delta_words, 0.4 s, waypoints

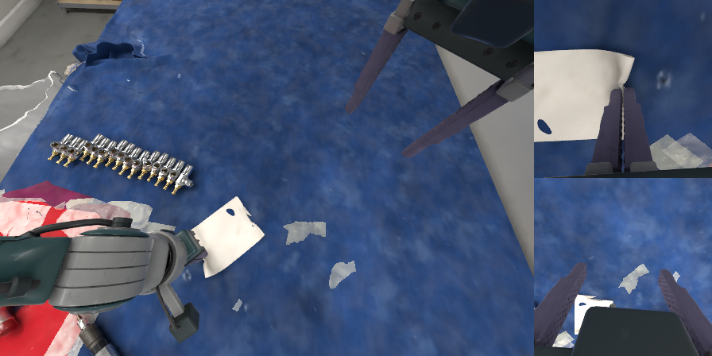R 148 187 147, 0 100 0, 66 0 -75, 80. L -139 405 -14, 0 100 0, -77 0 -64, 2. Camera 1239, 0 93 36, 100 0 0

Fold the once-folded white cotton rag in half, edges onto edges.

R right 0 L right 13 up 27 away 11 tipnear 1 tipleft 1 close 2
